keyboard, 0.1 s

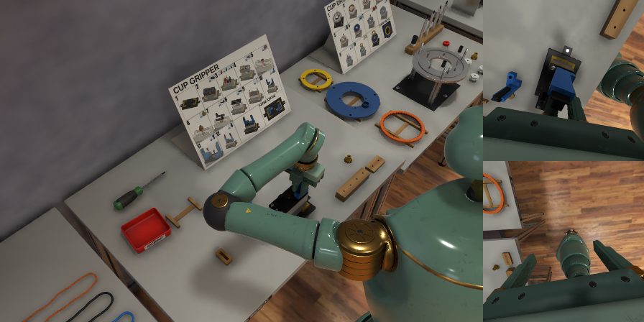R 756 952 880, 0 100 -1, 82 0 -57, 110. L 165 1060 791, 0 100 0, 81 0 -59, 15. Base. Camera 1184, 0 76 65, 100 0 0

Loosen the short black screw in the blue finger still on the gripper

L> s1 e2
